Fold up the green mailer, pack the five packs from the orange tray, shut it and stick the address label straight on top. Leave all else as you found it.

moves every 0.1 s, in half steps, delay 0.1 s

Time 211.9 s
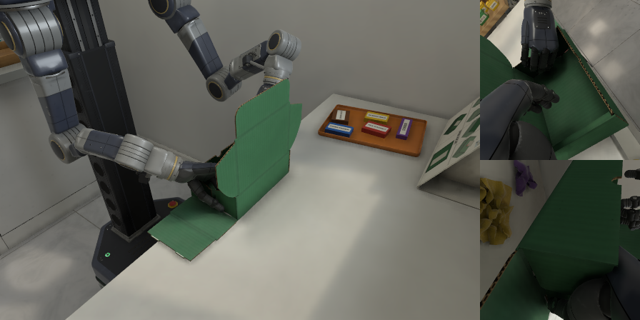C535 R489636400556565449567500574000t514538625i520551624m504551626r488552622l472550610e384618447 L515623448509600502558493581096t515512623i521394624m504394625r487393621l472396602e484608515

L501566498
L500542500
L500528500
L498522499
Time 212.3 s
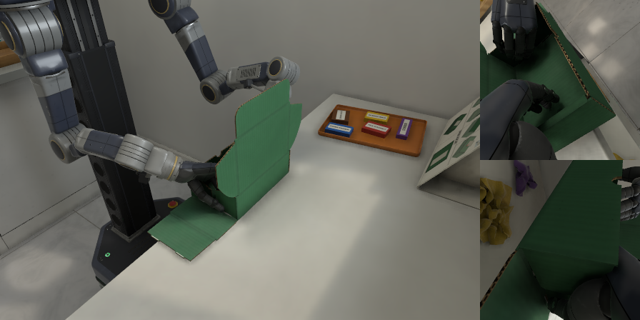C535 R489636400556565449567500574000t514538625i520551624m504551626r488552622l472550610e384618447 L515635448509600502558493581096t515512623i521394624m504394625r487393621l472396602e480610517

L498516499
Lm499499501
hold
Lm499498502
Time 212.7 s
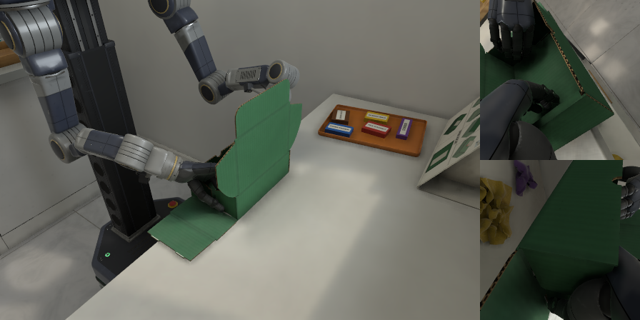C535 R489636400556565449567500574000t514538625i520551624m504551626r488552622l472550610e384618447 L515636448509600499558495581096t515512623i521394624m505395624r487393621l472396602e480610517

hold
Rt501508498i500498500m500497499
Rt500501500i500499500m500499500r500499500l500499500 Lm498498502
Rt500499500i500502500m500501500r500502500l500501500
Rt500498500i500504500m500503500r500503500 Lm498497501
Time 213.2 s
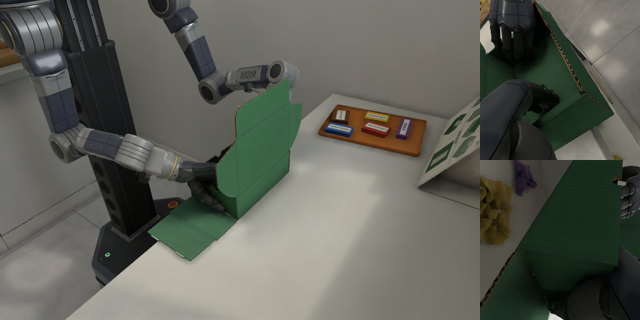C535 R489636400556565449567500574000t513536625i520551624m504551626r488551622l472550610e384618447 L515636448508600499559496581096t515512623i521394624m505395625r487393621l472396602e480610517

Rt500497499i500505500m500505499r500505500l500504500
Rt501494499i500510501m500511500r500508500l500512500
Rt502485499i501516501m500513500r500512500l499520500 Lm498496501
Rt502480499i501525502m500516500r500516500l500520500
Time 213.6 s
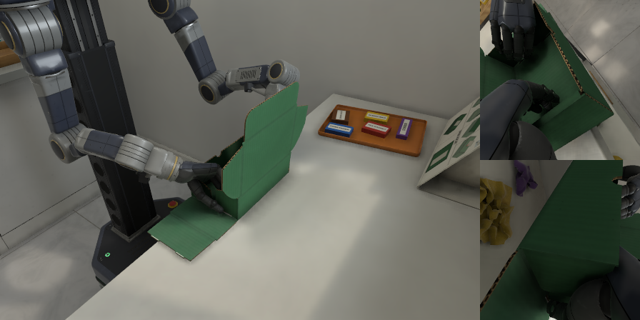C535 R489636400556566449567500574010t514532624i520554623m504559626r488558622l472558610e384618447 L515636448508600499559496581096t515512623i521394624m504395625r487393621l472396602e480610517

Rt502481499i501528502m500513500l500512500
Rt501489499i502528501r500510500l501508499
Rt500500501i502523500 Lm498495500
Rt499506501i502510501
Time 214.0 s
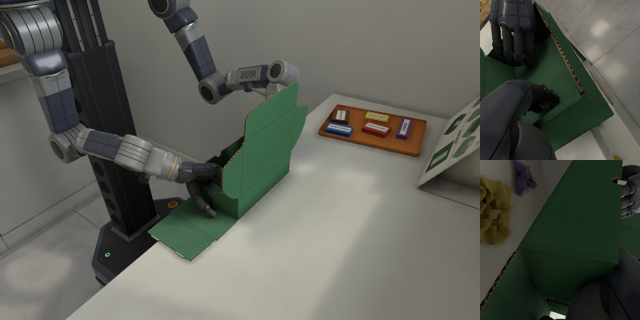C535 R489636400556565449567500574050t516512623i520580624m504574626r488573622l472575609e384618447 L515636448508600499559496581096t515512623i521394624m504395626r487393621l472396602e480610517

R499516502498498499500t500511500i501496501m500498499
Rt501520497i501485500m500494498r500496500l500496500 Lm498494499
R500518500t502528492i501479498m501491497
Rt502524493i501480498
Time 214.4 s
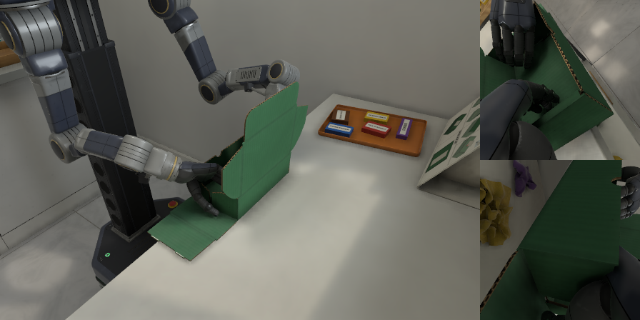C535 R489636401557565450566499575033t516527623i520580625m504571624r488573622l473575609e384618447 L515636448508600499559496581096t515512623i521394624m504394625r487393621l472396602e480610517

Rt501512496m500494499r500496500l500496500 Lm498495500
R497516497t499498502i501495500m500496501r499494500l500494500
R498484499t499491504i501500501m500501502r499497500l500497501
R498438499t498480505i501508501m500511502r500507501l500505501
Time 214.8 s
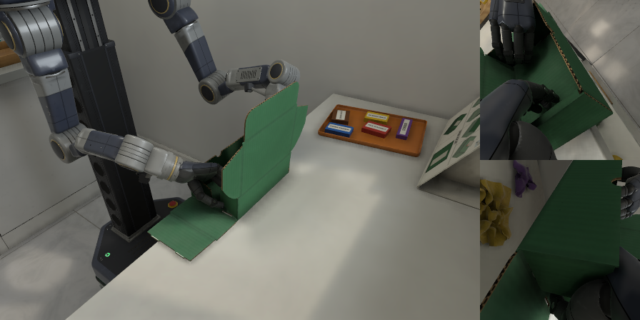C535 R489636401556566450566500575008t517541619i520566624m504563623r487567622l473569609e384618447 L515636448508600499559496581096t515512623i521394624m504394625r487393621l472396602e480610517

R498404499500502496500t499472504i500517501m500519501r500515500l500516500
R493404501504506495500t499474503i500517501m500516501r500515500 Lm498495501
R483426499511514494500m500511500r500511499
R475452493518522493500t500493500l500504500 Lm499499501
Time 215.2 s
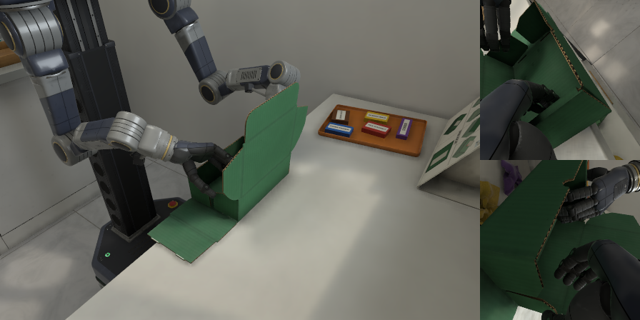C535 R488620401557565450568498574049t515516624i521580625m504580625r487580622l473582610e387618444 L516636448508600499559496581096t515512623i521394624m503390624r487393621l472396602e480610517

R471476492521526492500r500502500l500503500 Lm500501501
R472486490521526492500 Lm501503501
R472492490523526492500
R474494489523528492500 Lm501504502
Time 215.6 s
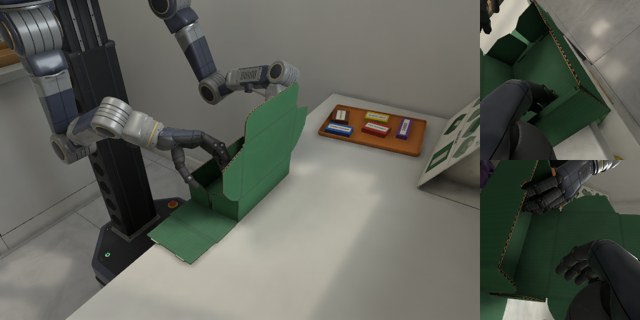C535 R481612399551570450580482557060t515509624i521584625m504584625r487585622l473587609e383618448 L515636447508600499558496581096t515512623i521394624m502389624r487393621l472396602e479610517

R473496491521528492500 Lm502505502
R472494490521526492500 Lm502506502
R472494490522526490500 Lm502507502
R473496491522526490500
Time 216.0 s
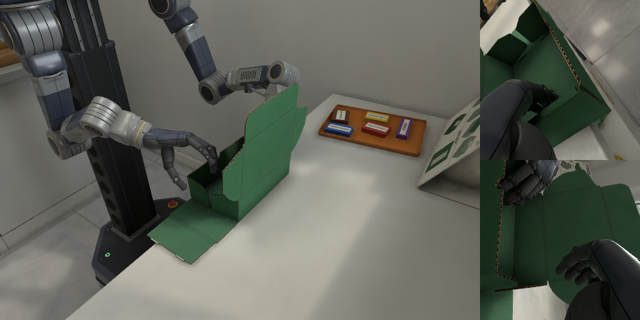C535 R475611397546575453588469535060t515509624i521584625m504584625r487585622l473587609e378617453 L515636447509600499558496581096t515512623i521394624m503390624r487393621l472396602e479610517

R473496493523526492500 Lm502508502
R473494493523526492500
R473494491521528492500 Lm502509502
R474496489521528492500 Lm503509503
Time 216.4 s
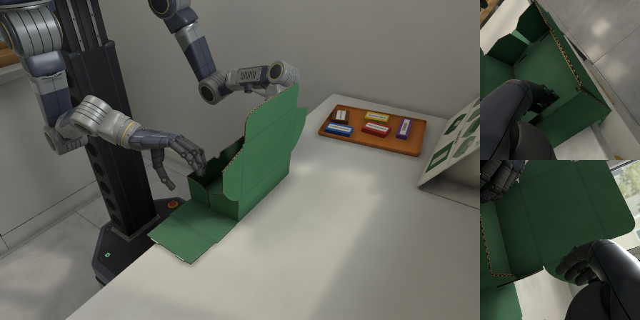C535 R470611395542580457590459514060t515509624i521584625m504584625r487585622l473587609e375616456 L515636447509600499558496581096t515512623i521394624m503390624r487393621l472396602e479610517

R473496491523526492500 Lm503510503
R471496492523526492500
R471496492521526492500 Lm503511503
R472496490521526492500
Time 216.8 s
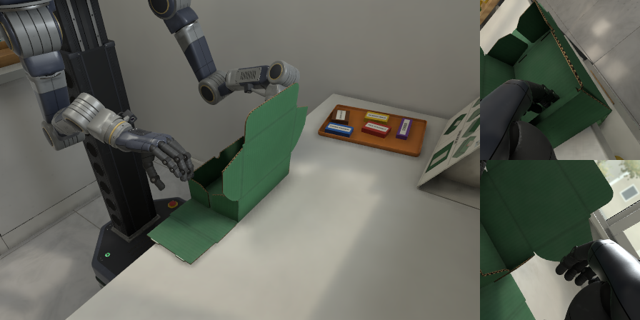C535 R463610393539585463587453485060t515509624i521584625m504584625r487585622l473587609e372615462 L515636447509600498558496581096t515512623i521394624m504391625r487393621l472396602e479610517

R472496490521526492500 Lm503512502
R473498491521528492500
R472504490521528492500 Lm503513502
R470510489519526491500
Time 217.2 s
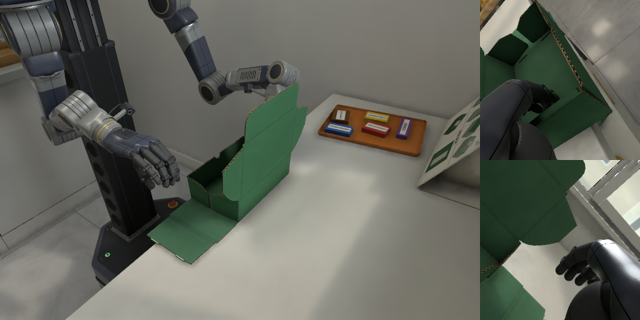C535 R457609391538587470578452460060t515509624i521584625m504584625r487585622l473587609e370613466 L515636447509600498558496581096t515512623i521394624m504391625r487393621l472396602e479610517

R469524487517528490500 Lm502513502
R470540483514528487500 Lm502514502
R477566484507526488500
R485590485498520488500 Lm502513503
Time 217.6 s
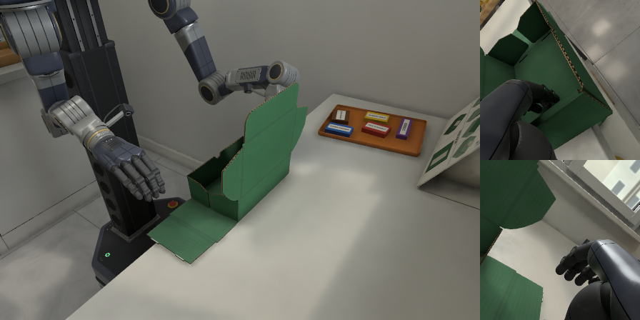C535 R450616388540587472563452439060t515509624i521584625m504584625r487585622l473587609e366609475 L515636447509600498558496581096t515512623i521394624m504393625r487393621l472396602e479610517

R493602491493512491500
R498604495492506492500
R501572498495504496500
R501530498
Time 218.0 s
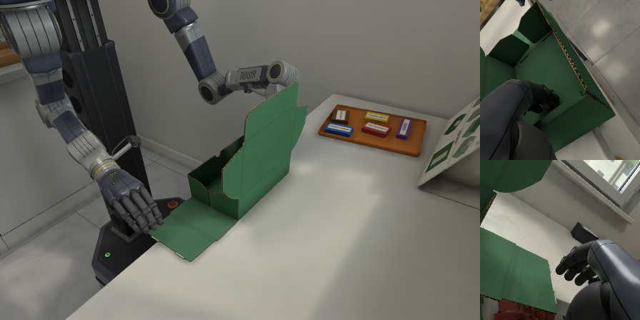C535 R449638385543584466555446436060t515509624i521584625m504584625r487585622l473587609e361607476 L515636447508600498558496581096t515512623i521394624m505395625r487393621l472396602e480610517

Lm501509502
hold
hold
Lm500508502
hold
